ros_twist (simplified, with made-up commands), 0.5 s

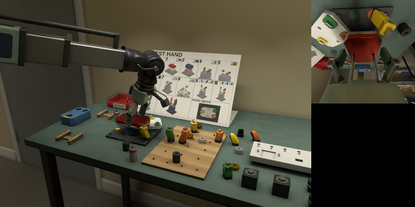R 571 -350 67, -1 34 -94, -100 -4 0, 90. Base. Camera -176 -850 456, 82 45 -35, 47 -88 -2

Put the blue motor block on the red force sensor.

twist: {linear: {x: -0.003, y: 0.002, z: 0.140}, angular: {x: -0.05, y: -0.05, z: 0.19}}
gripper: {position: 0.090}
cmd_vel: {linear: {x: 0.000, y: 0.000}, angular: {z: 0.000}}
